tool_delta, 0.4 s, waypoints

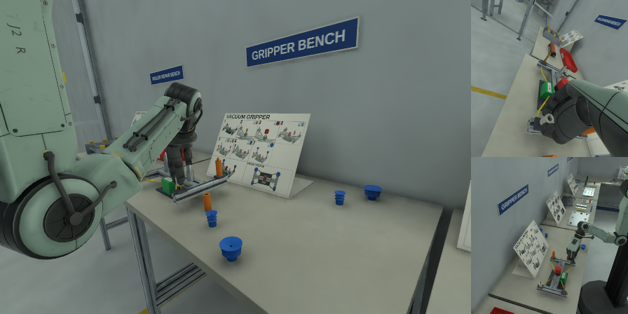R -189 233 667, 0 100 0, -37 0 93, 13, tips 19 40 148, 31 72 150, 8 72 149, -13 52 67. Base. Camera 1193, -2 26 97, 100 7 0

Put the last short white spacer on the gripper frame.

R500499515500500500488t502511497i498492497m500495498r500500500 B500500500
